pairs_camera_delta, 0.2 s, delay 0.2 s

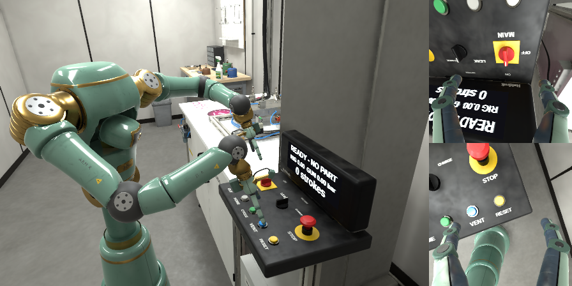R 113 160 689, 42 84 35, -3 39 -92, 83, tips 0 -50 96, 0 49 97. L 141 35 937, 34 90 26, -11 -23 97, 83, tips 0 48 96, 0 -47 97. Camera 1522, -5 -92 -39

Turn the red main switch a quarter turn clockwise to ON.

R: position x=-1 y=-1 z=+0 rotation rx=+0.0 ry=+0.0 rz=+0.1 thumb thumb_x=+0 thumb_y=+0 thumb_z=+0 index index_x=+0 index_y=+0 index_z=+0 | L: position x=-2 y=-2 z=-1 rotation rx=-0.1 ry=+0.0 rz=+0.1 thumb thumb_x=+0 thumb_y=+1 thumb_z=+0 index index_x=+0 index_y=-2 index_z=-1
